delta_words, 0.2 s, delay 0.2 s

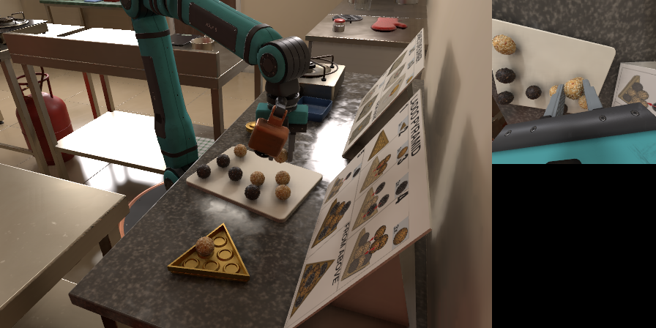R 74 446 754, 0 100 1, 99 0 -16, 34. Camera 528, -1 53 85, 100 2 0

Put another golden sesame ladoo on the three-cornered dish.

R left 38 up 7 near 70 tipaway 0 close 4
